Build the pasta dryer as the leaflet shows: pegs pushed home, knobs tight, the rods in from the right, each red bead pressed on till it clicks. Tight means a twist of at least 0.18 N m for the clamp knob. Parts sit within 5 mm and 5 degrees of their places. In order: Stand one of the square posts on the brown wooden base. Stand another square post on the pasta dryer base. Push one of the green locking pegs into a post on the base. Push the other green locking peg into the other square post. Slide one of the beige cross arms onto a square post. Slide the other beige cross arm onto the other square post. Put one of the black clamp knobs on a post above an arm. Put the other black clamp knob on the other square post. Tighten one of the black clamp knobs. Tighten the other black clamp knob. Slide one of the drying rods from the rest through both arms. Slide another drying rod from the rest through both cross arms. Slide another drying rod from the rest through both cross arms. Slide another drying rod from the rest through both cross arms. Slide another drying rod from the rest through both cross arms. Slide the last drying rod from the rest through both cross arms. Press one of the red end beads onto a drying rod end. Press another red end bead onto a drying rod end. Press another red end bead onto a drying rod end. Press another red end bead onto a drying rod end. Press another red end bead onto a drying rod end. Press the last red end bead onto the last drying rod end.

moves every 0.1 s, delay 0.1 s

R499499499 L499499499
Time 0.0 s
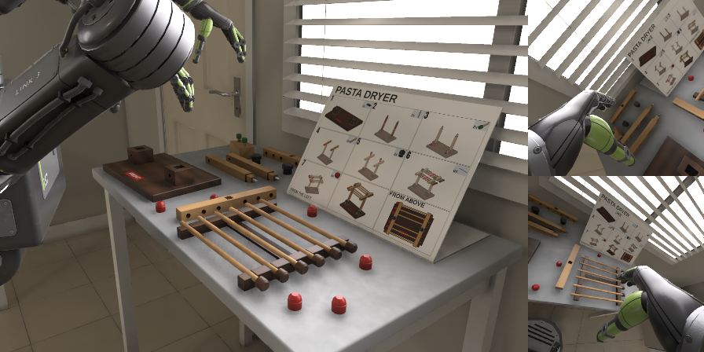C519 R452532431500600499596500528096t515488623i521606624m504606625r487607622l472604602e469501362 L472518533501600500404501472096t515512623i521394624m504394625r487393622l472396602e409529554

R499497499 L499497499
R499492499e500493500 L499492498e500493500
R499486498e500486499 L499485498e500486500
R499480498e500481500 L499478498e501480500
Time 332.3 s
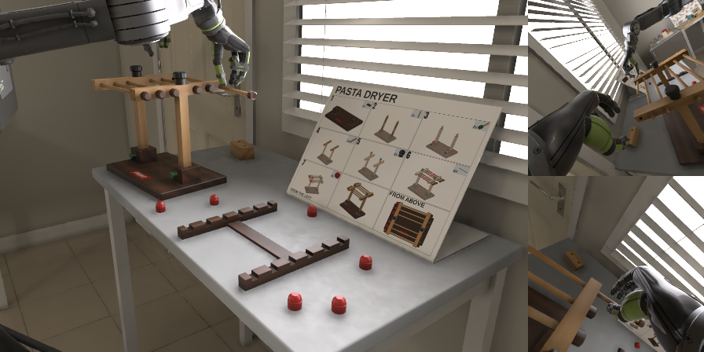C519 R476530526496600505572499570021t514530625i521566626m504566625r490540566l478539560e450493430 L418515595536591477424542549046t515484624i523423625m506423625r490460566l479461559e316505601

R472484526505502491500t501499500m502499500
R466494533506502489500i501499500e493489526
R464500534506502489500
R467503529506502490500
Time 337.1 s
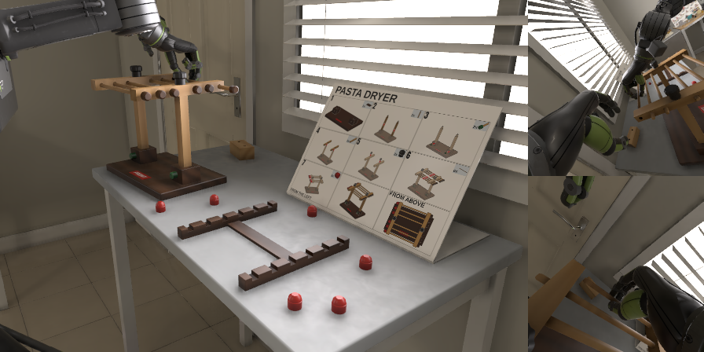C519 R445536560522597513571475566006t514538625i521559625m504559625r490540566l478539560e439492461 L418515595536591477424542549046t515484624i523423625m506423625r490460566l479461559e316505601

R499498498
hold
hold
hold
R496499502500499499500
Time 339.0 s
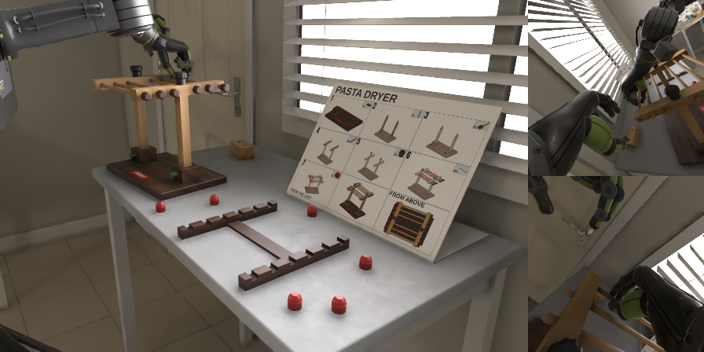C519 R438536568522597513570475566006t514538625i521559625m504559625r490540566l478539560e433493470 L418515595536591477424542549046t515484624i523423625m506423625r490460566l479461559e316505601

R495499502
hold
hold
hold
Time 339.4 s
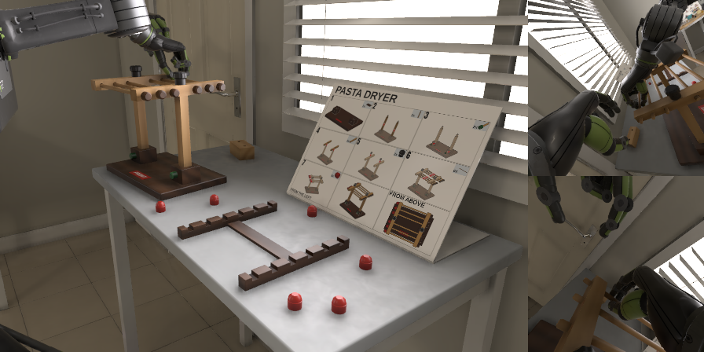C519 R436536569523597513570475566006t514538625i521559625m504559625r490540566l478539560e432493471 L418515595536591477424542549046t515484624i523423625m506423625r490460566l479461559e316505601

R499498499t499501500i500497499m500497499
R498498500t500501500i500499500m500499500
Rt500499500i500501500m500501500
R499497498t500498499i500504500m500504500
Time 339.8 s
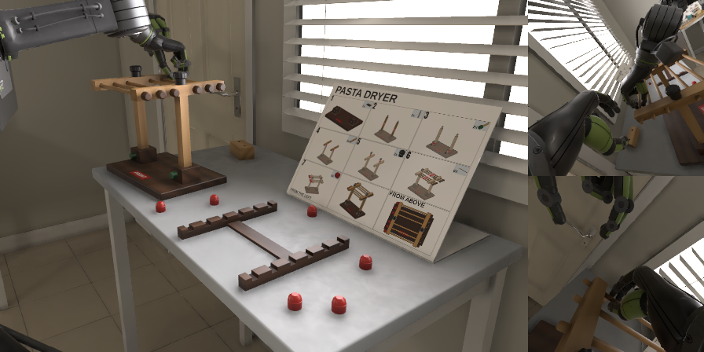C519 R436536569523597513570475566008t514536625i521560625m504559625r490540566l478539560e431493472 L418515595536591477424542549046t515484624i523423625m506423625r490460566l479461559e316505601

R498490496t500496499i499506500m499506500
R497481493t501491499i501506500m501507500e499488497
R499474485501499500500t501493500i502502500m502502500e504484490
R504471475e511484479
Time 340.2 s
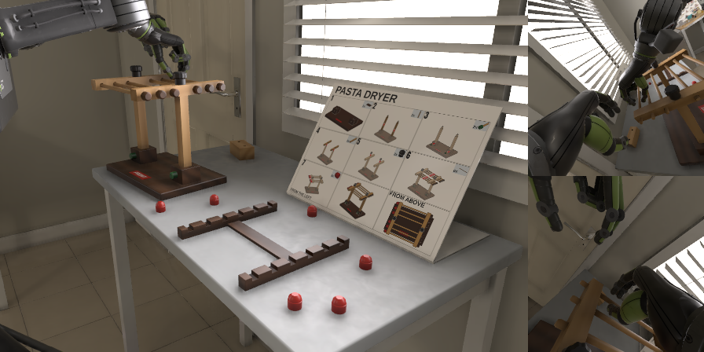C519 R435529567523596514570474567022t515529624i522566625m504566625r490540566l478539560e433489469 L418515595536590477424543549046t515484624i523423625m506423625r490460566l479461559e316505601

R512475463502500499500m502499500e518487468
R517480455i501500500e521490460
R519483452502500499500e521493455
R520483452502500499500e518495455
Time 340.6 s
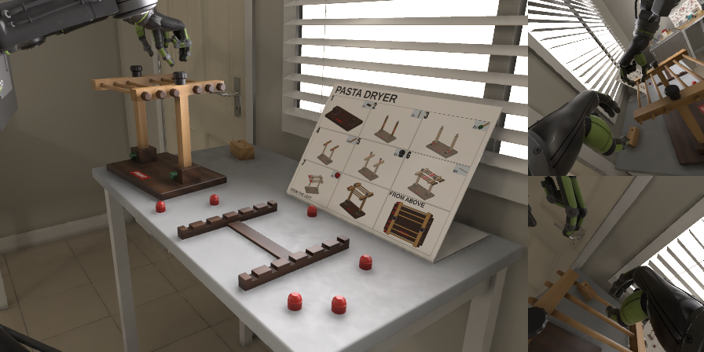C519 R442520549524596517569471566022t515528624i524565625m506565625r490540566l478539560e441484452 L418515595536591477424542549046t515484624i523423625m506423625r490460566l479461559e316505601

R520483452502500499500e515496453
R519485452502500499500e512498452
R519487451502500499500e509500450
R520489451
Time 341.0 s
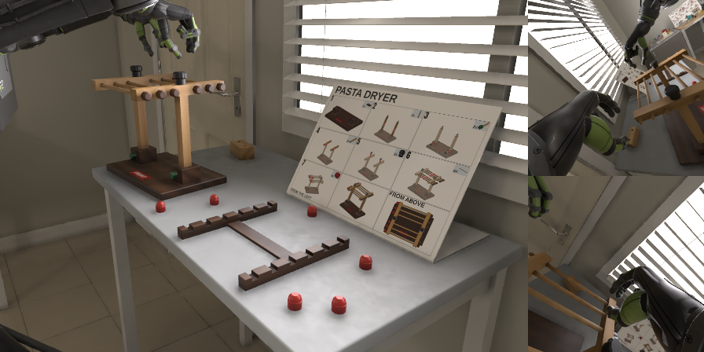C519 R451513529526594520569467565022t515528624i524565625m506565625r490540566l478539560e447483429 L418515595536590477424543549046t515484624i523423625m506423625r490460566l479461559e316505601

R520492450501500499500
R520494450502500499500
R520497449502500499500
R520500450502500499500e492512446
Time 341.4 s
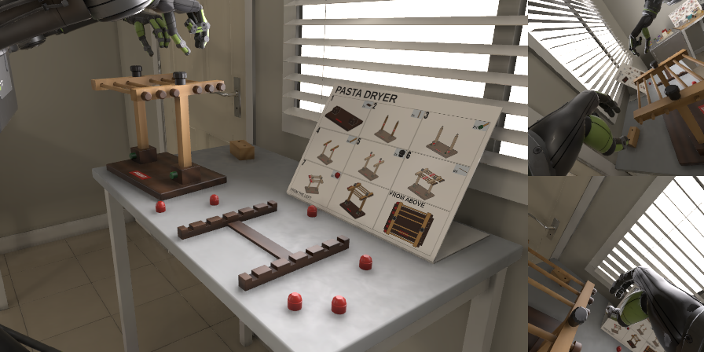C519 R460511508527593523568464564022t515528624i524565625m506565625r490540566l478539560e447487406 L418515595536590477424543549046t515484624i523423625m506423625r490460566l479461559e316505601

R520502450502500499500e487512446
R520503450502500499500
R520505449502500499500
R519506450
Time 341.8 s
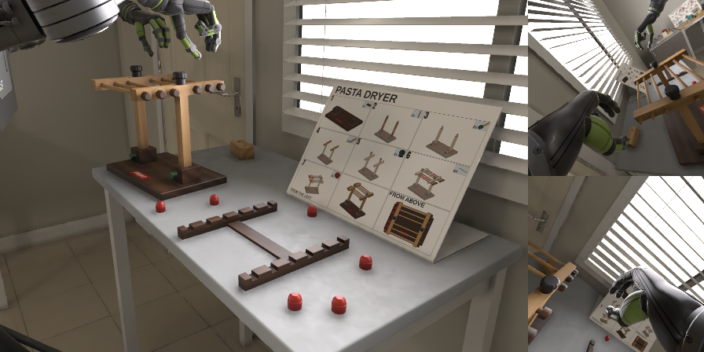C519 R469513487529592526568461563022t515528624i524565625m506565625r490540566l478539560e440494382 L418515595536591477424543549046t515484624i523423625m506423625r490460566l479461559e316505601

R518506452501500499500
R517506457502500499500
R513504467
R508502477501500499500
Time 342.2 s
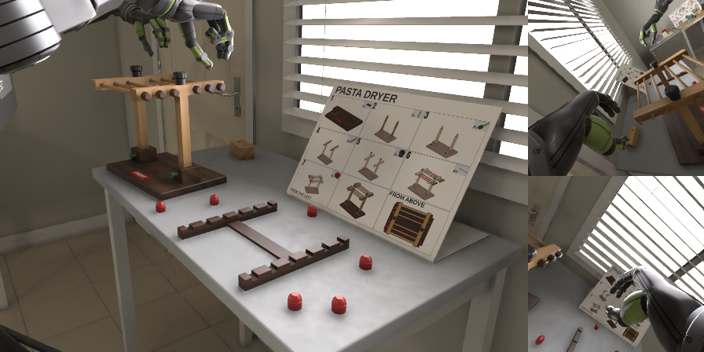C519 R476515469530591528567459562022t515528624i524565625m506565625r490540566l478539560e430501367 L418515595536591477424542549046t515484624i523423625m506423625r490460566l479461559e316505601

R504500489
hold
hold
R499499499
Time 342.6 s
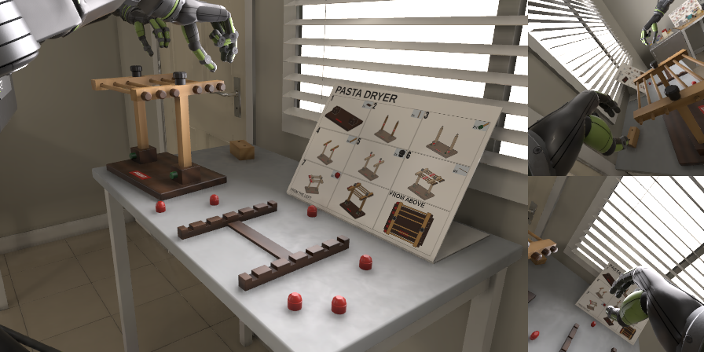C519 R478515466531591529567458562022t515528624i524565625m506565625r490540566l478539560e428501365 L418515595536591477424542549046t515484624i523423625m506423625r490460566l479461559e316505601

hold
B501495498
B503486495
B505477491
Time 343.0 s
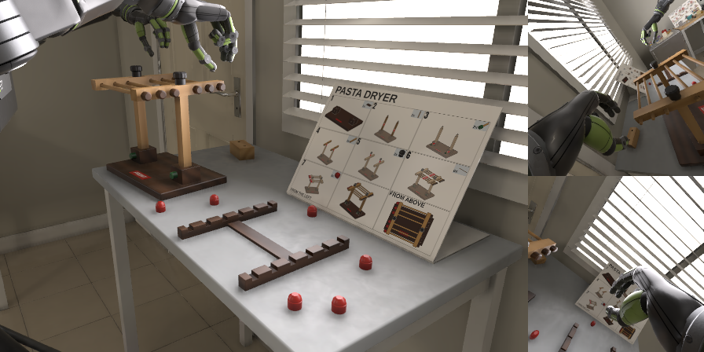C519 R478515464531591528567458561022t515528624i524565625m506565625r490540566l478539560e428501362 L420515593536590476424543549046t515484624i523423625m506423625r490460566l479461559e318505599

B506468486
B507459483
B509451480
B510446478
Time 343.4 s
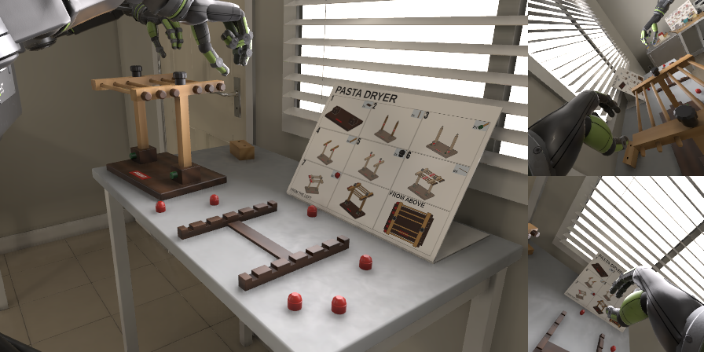C519 R488516442532591527570458558022t515528624i524565625m506565625r490540566l478539560e432502343 L436515574534591475427542553046t515484624i523423625m506423625r490460566l479461559e334505585

B510441476
B511438475
B511437474
B511436474
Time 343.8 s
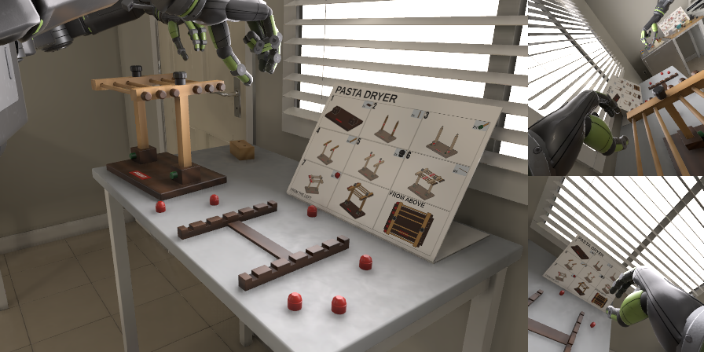C519 R500515408534591525574458552022t515528624i524565625m506565625r490540566l478539560e437501314 L457515543532591472431542559046t515484624i523423625m506423625r490460566l479461559e357505562

B511438474
B511442476
B510446478
B509451480
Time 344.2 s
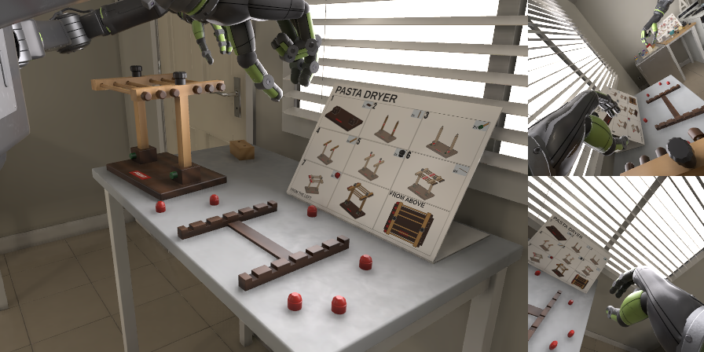C519 R509516374536591522578458547022t515528624i524565625m506565625r490540566l478539560e439501285 L477515512530591470435542564046t515484624i523423625m506423625r490460566l479461559e377505539

B507459483
B506467486
B504476490
B503485494
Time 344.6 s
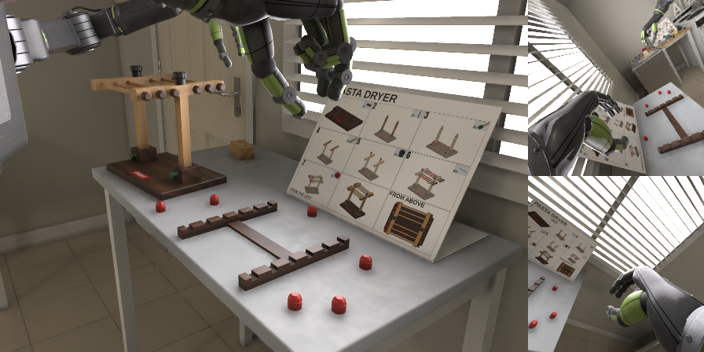C519 R512516353537591521580458543022t515528624i524565625m506565625r490540566l478539560e439501268 L486515492529591469438542567046t515484624i523423625m506423625r490460566l479461559e389505524

hold
hold
hold
hold
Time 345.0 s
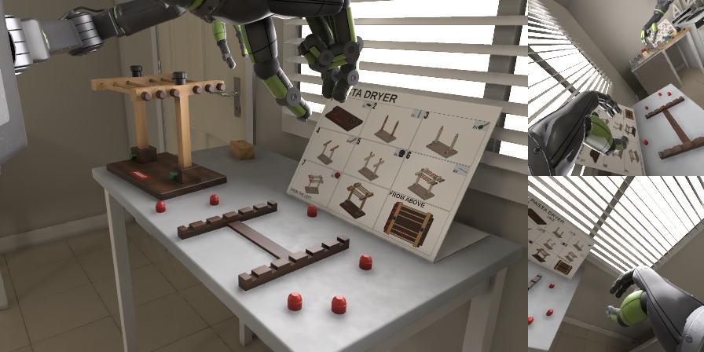C519 R513515353537591520580458543022t515528624i524565625m506565625r490540566l478539560e439501267 L487515492529591469438543566046t515484624i523423625m506423625r490460566l479461559e390505523

hold
hold
hold
hold
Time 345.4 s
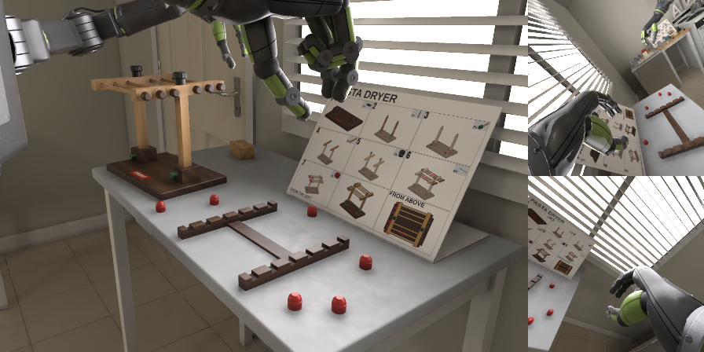C519 R513515352537591520580458543022t515528624i524565625m506565625r490540566l478539560e439501266 L487515491529591469439542567046t515484624i523423625m506423625r490460566l479461559e390505523

hold
L502502491501499501500t500499500i500501500m500501500
L506507481501497502500t500492499i500504499m500504499r500500499
L511512469502496503500t500496500i500504500m500504500r500499500
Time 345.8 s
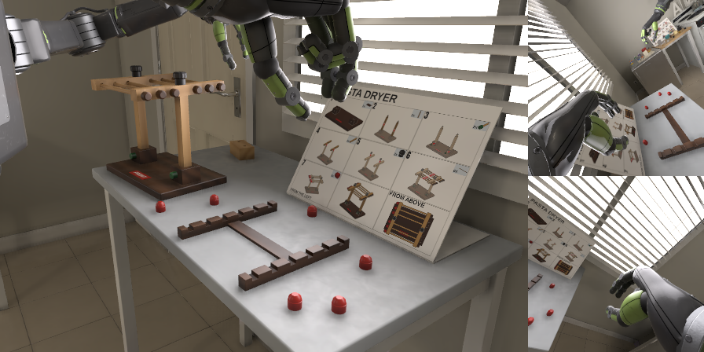C519 R513515352537591520580458543022t515528624i524565625m506565625r490540566l478539560e439501266 L489517488528591470437541566042t515481624i523424625m506424625r490460566l479461559e391505523

L515515460503494504500t500491499i500504500m500504499r500500499
L517517454503493504500t500501501i500501501m500501501r500500501
L517518452503493504500t500494499i500503499m500503499r500500499
L517518453503493504500t500504500i500499500m500499500r500500501e528494494
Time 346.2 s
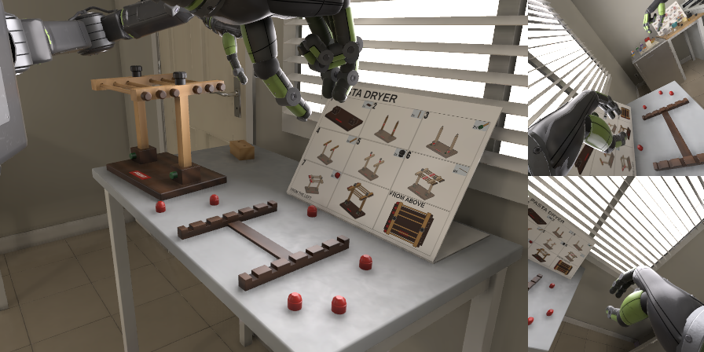C519 R513515352537591520580458543022t515528624i524565625m506565625r490540566l478539560e439501266 L496525470524594477428533561034t515477624i523428625m506428625r490460566l479461559e400504521

L517519454503493504500t500503500i500499500m500499500e531491492
L517520454502493504500
L516522454502493504500
L516524455503493504500
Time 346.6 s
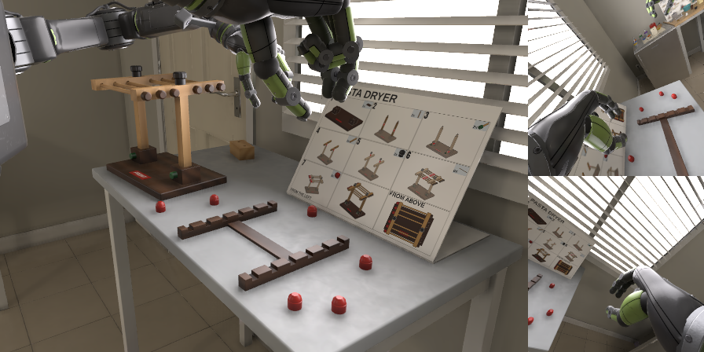C519 R513515352537591520580458543022t515528624i524565625m506565625r490540566l478539560e439501266 L504534450520597483420526554037t515479624i523427625m506427625r490460566l479461559e415501517

L516525456503494504500
L516526457502494504500
L515528458502493504500
L515528460503493503500e539503470
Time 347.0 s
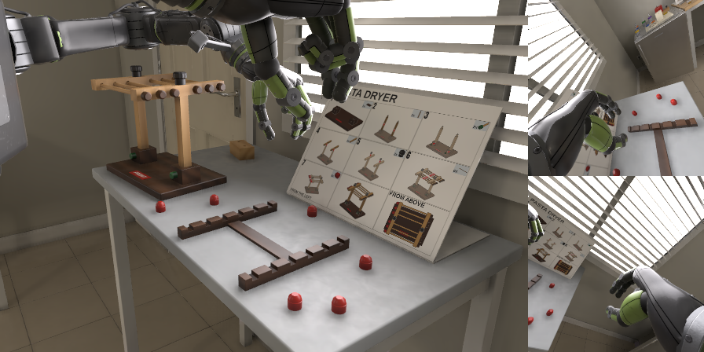C519 R513515352537591520580458543022t515528624i524565625m506565625r490540566l478539560e439501266 L511546431514598488414518548037t515479624i523427625m506427625r490460566l479461559e433502506

L515530460503493503500e539505465
L514531460502493504500e537510462
L513533462502494504500e532515463
L514533462502494503500e530517460
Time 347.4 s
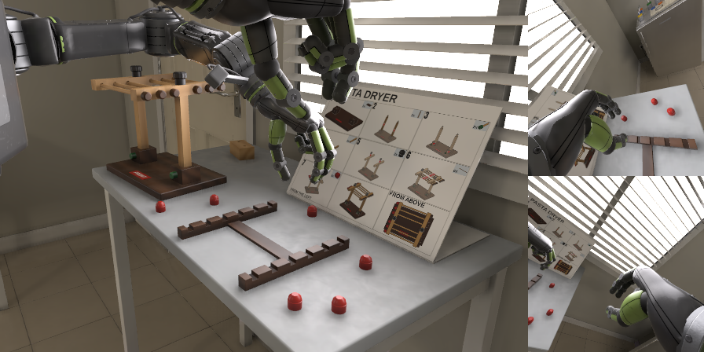C519 R513515352537591520580458543022t515528624i524565625m506565625r490540566l478539560e439501266 L518560414509599493409511540037t515479624i523427625m506427625r490460566l479461559e448505490

L514533463502493503500e527517456
L513534463503494504500
L513532463503494503500
L513532465502494503500
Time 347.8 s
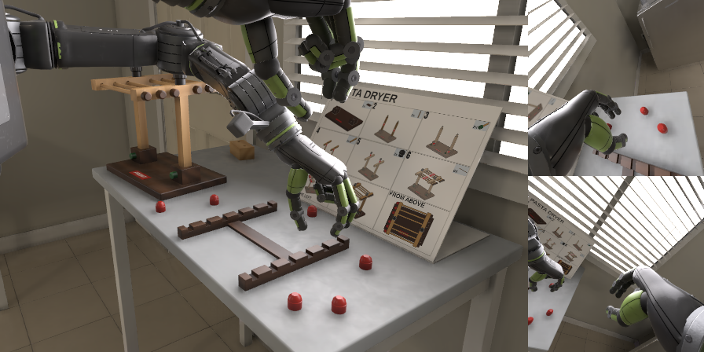C519 R513515352537591520580458543022t515528624i524565625m506565625r490540566l478539560e439501266 L524575397504600498405504532037t515479624i523427625m506427625r490460566l479461559e459513471

L512529468502494503500
L508522477501496502500
L505514486501497501500
L502506494
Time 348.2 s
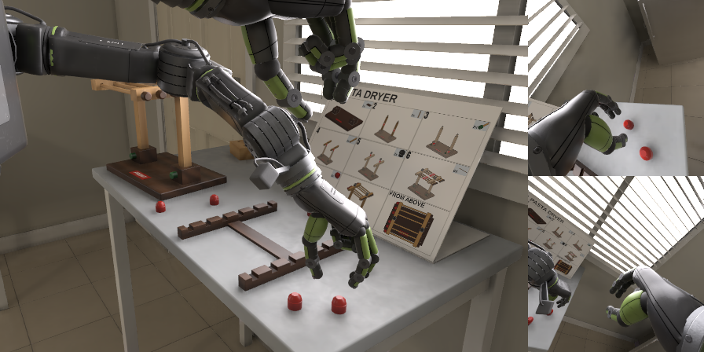C519 R513516352537591520580458543022t515528624i524565625m506565625r490540566l478539560e439501266 L529585386500600500403500525037t515479624i523427625m506427625r490460566l479461559e462520455

L500501499
hold
hold
hold
hold
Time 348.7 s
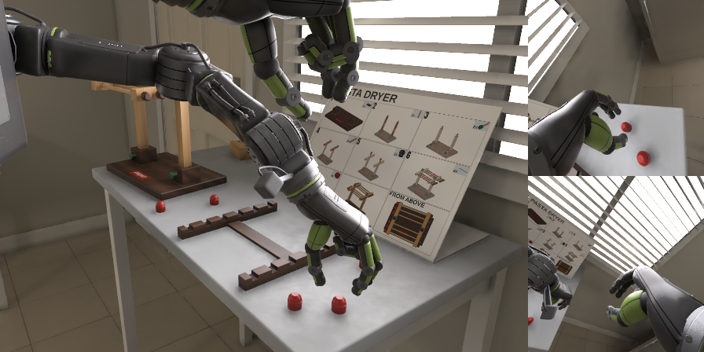C519 R513515352537591520580458543022t515528624i524565625m506565625r490540566l478539560e439501266 L529586385500600501403500525037t515479624i523427625m506427625r490460566l479461559e462520454

hold
hold
L498498502
hold
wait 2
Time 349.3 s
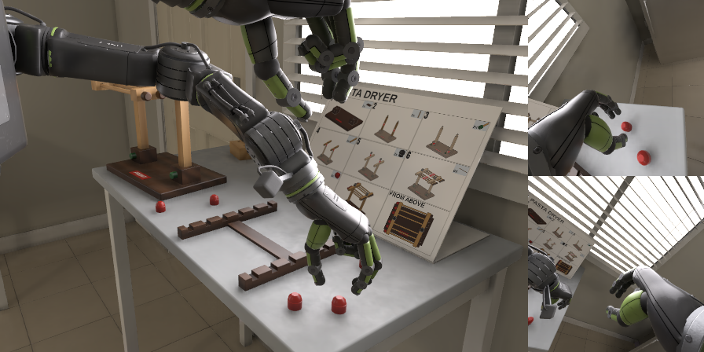C519 R513515352537591520580458543022t515528624i524565625m506565625r490540566l478539560e439501266 L529586386500600501403500525037t515479624i523427625m506427625r490460566l479461559e462520454

L500504501e501499496
L501509502e500503496
L501512502
L500513502
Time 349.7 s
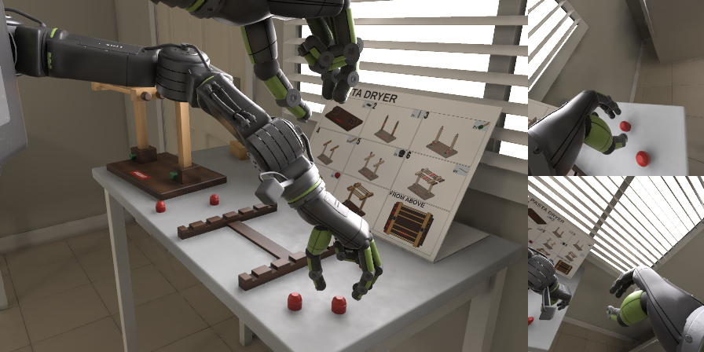C519 R513515352537591520580458543022t515528624i524565625m506565625r490540566l478539560e439501266 L530589386500600501403500525037t515479624i523427625m506427625r490460566l479461559e462522453

L499513501
L499510501
L498505501
hold
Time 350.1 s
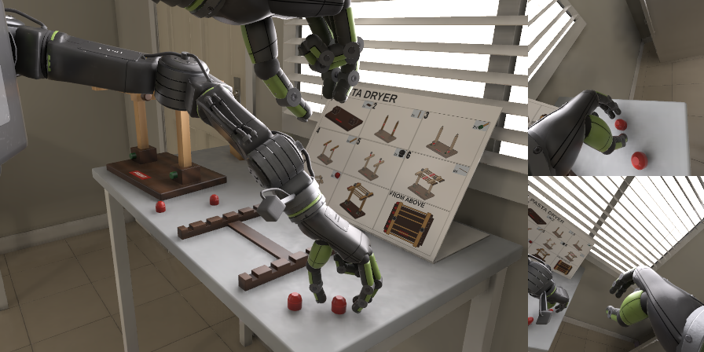C519 R513515352537591520580458543022t515528624i524565625m506565625r490540566l478539560e439501266 L530594386500600501403500525037t515479624i523427625m506427625r490460566l479461559e462525452

hold
hold
L499499500
L499499499
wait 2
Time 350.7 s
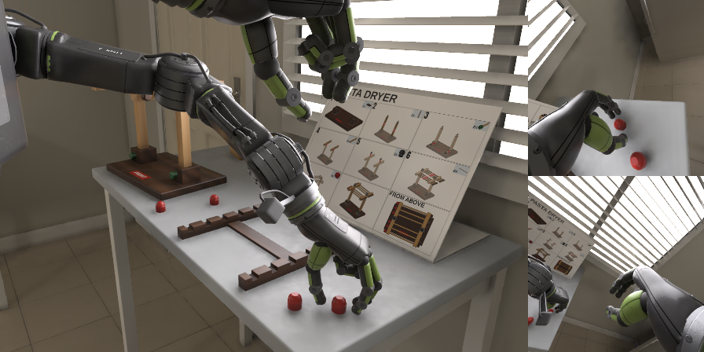C519 R513515352537591520580458543022t515528624i524565625m506565625r490540566l478539560e439501266 L530594386500600501403500525037t515479624i523427625m506427625r490460566l479461559e462525452

hold
Lt500489500i500511500m500511500
hold
Lt500489500i500512500m500512500
Lt500498500i500501500m500501500r500500499
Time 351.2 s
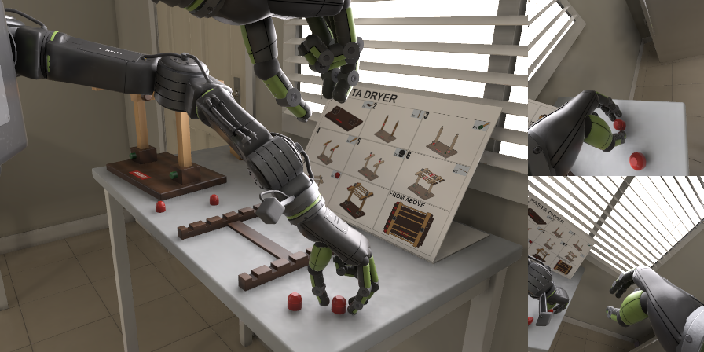C519 R513515352537591520580458543022t515528624i524565625m506565625r490540566l478539560e439501266 L530594386500600501403500525018t515470624i524437625m506437625r490460566l479461559e462525452

Lt501492498i499503499m500503499r500500498l500500499
Lt501485494i499506497m500506496r500500497l500500497
Lt502483494i499508497m500508496r500500497l501500497
Lt501483494i499510497m500509496r500500497
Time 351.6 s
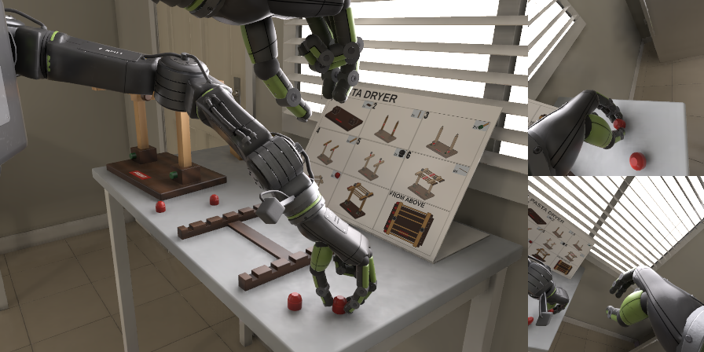C519 R513515352537591520580458543022t515528624i524565625m506565625r490540566l478539560e439501266 L530594386500600501403500525013t516467623i524438625m506438625r490460564l478460557e462525452

R499499500 L498493501t501484495r500500497l501499498
R500500498 L498483501r500500497l500500498
R500500497 L499471503499499501500r500500497l500500498
L498462506498498502500i498508497r500500497l500500498e502478510
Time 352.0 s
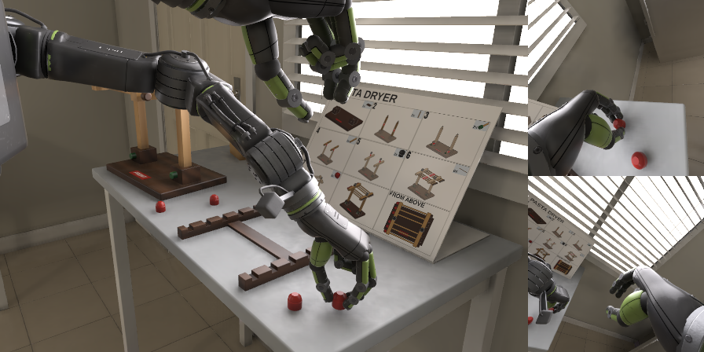C519 R513516351537591520580458543022t515528624i524565625m506565625r490540566l478539560e438502266 L530590386500600500403500525013t515467624i524439625m506438624r490460560l479460555e462521454

L496455514496496503500e500476519
L493453523493492506500t501483494r500499498l500499498e497477527
L492451530490490509500e494477532
L490453532489489510500
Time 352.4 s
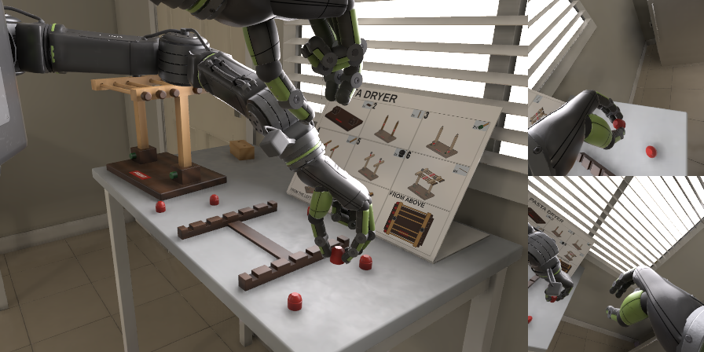C519 R513516351537591520580458543022t515528624i524565625m506565625r490540566l478539560e438502266 L528571392494600492401496516013t515467624i524439625m506438624r491460558l479459552e461511465

L490452532489489509500r499499499l500499499
L491452531490489509500
L491452531490489510500
L490452532489489510500r500498499e487483524
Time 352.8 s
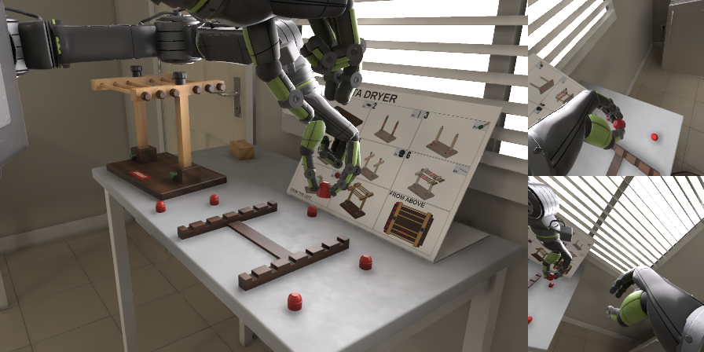C519 R513516351537591520580458543022t515528624i524565625m506565625r490540566l478539560e438502266 L523550405484595475401484501013t515467624i524439625m506438624r490459556l478458551e456504478

L490452533489489509500e486482523
L490452533489489509500
L490454532490489510500
L490453532490489510500
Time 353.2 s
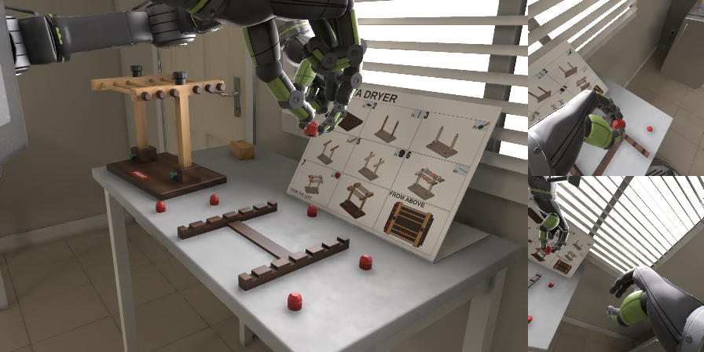C519 R513516351537591520580458543022t515528624i524565625m506565625r490540566l478539560e438502266 L519530418477587456405470489013t515467624i524439625m506438624r490457556l478458551e449497488

L490453531490489509500
L490453531489489509500
L489454531490490509500e490484508
L490456530490490509500e489484507
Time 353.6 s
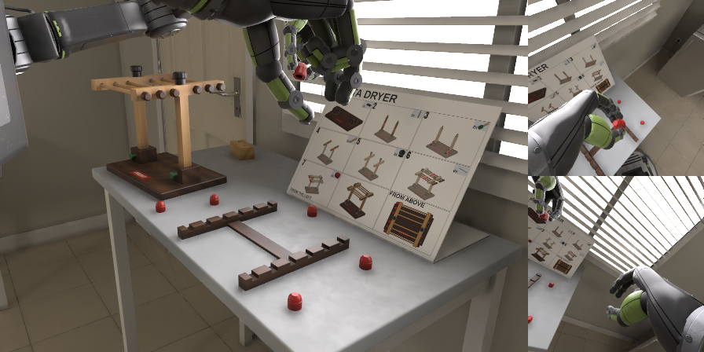C519 R513516351537591520580458543022t515528624i524565625m506565625r490540566l478539560e438502266 L515509431475575439413454479013t515467624i524439625m506438624r490457556l478458551e444491494

L491463525492492507500
L493474518494494505500
L495484510497496503500
L498493504499499502500
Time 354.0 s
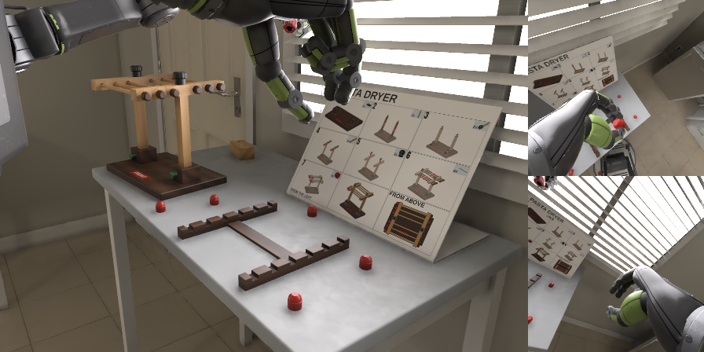C519 R513516351537591520580458543022t515528624i524565625m506565625r490540566l478539560e438502266 L512495440476565428421444476013t515467623i524439625m506438624r490457556l478458551e441487495

L499498501
L499500500500500500500
hold
hold
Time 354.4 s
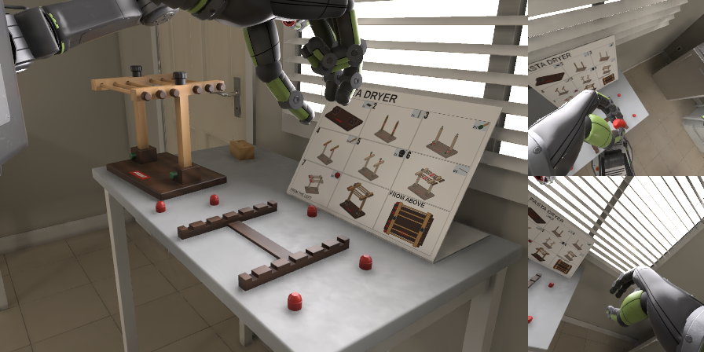C519 R513516351537591520580458543022t515528624i524565625m506565625r490540566l478539560e438502266 L512494440476565428421443476013t515467623i524439625m506438624r490457556l478458551e441487495

hold
hold
R498499502
hold
hold
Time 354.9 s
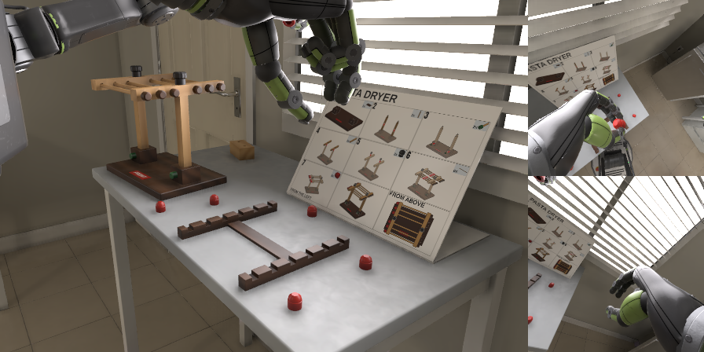C519 R513516351537591520580458543022t515528624i524565625m506565625r490540566l478539560e438502266 L512494440476565428421443476013t515467623i524439625m506438624r490457556l478458551e441487495

hold
B498502503
B492508514
B482516529
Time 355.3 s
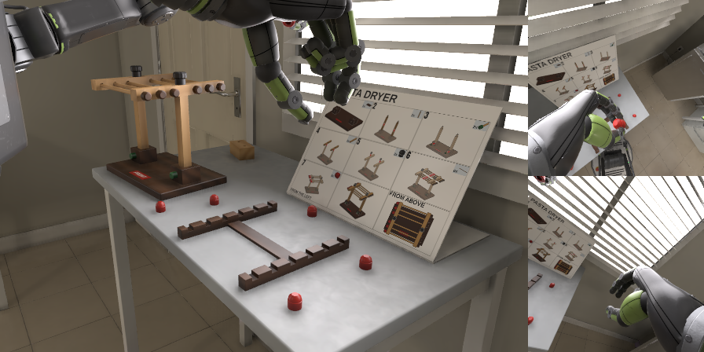C519 R513516353536591521579458544022t515528624i524565625m506565625r490540566l478539560e439502268 L510494442477565428422443474013t515467623i524439625m506438624r490457556l478458551e438487497

B473523544
B466529555
R494496504 L493497504 B460534564
R498498500500500500500 B456537569
